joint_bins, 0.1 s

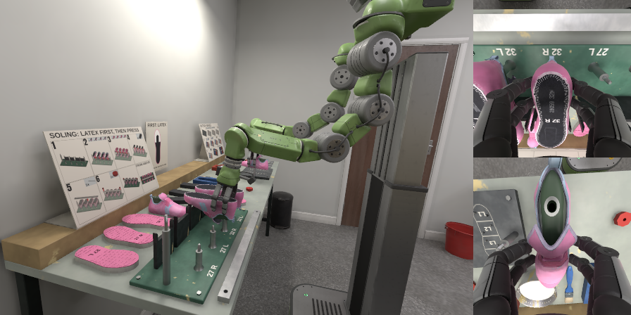R joints 22 12 32 54 43 -120 -69, 533 -371 917, 1 3 -100, 3 100 3, 42, tips 18 -27 146, 18 31 146, -18 33 146, -18 -35 146. L joints 17 -6 37 69 39 -109 -73, 520 311 906, 19 -1 -98, 3 100 0, 46, tips 19 30 147, 18 -32 147, -18 -31 147, -18 35 146. Torso joints 841. Base. Camera 305 1008 1219, 24 -95 -18, -97 -25 5

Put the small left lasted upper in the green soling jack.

131 122 141 123 156 114 138 56 128 128 128 128 128 128 128 128 128 128 128 128 128 126 134 130 132 119 133 106 128 130 128 128 126 128 128 125 128 128 130 128 128 128 128 128
